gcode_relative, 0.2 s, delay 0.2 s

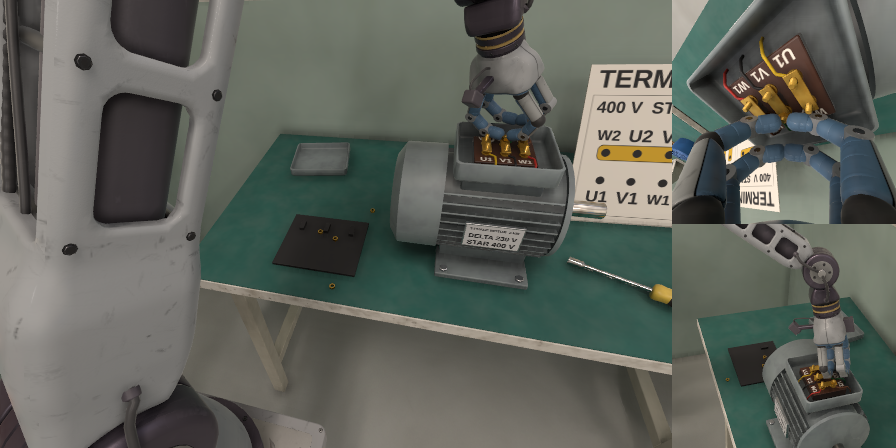R 851 -338 232, 16 -34 -93, 53 82 -21, 5, tips 18 -10 130, 18 11 131, -18 6 130, -18 -6 130. Base. Camera 275 -215 535, 70 23 -68, 25 -96 -7

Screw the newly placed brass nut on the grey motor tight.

G91 G1 X-1.7 Y-1.8 Z-0.9 A0.1 B0.1 C-7.5 S0.0
